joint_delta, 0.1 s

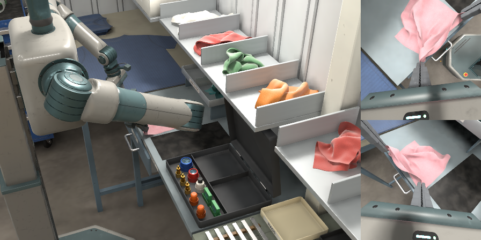R joints 62 -7 -118 105 20 -72 88, 390 237 41, 41 41 -82, 71 -71 0, 2. L joints 24 84 -71 121 51 -39 14, 370 452 36, 22 -16 -96, -59 -81 0, 2. Torso joints 784. Base. Camera 7 -1286 1191, 28 77 -58, 94 -35 -2

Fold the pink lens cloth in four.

R529500517528529485500498 L522528516519557500452498 B500500500
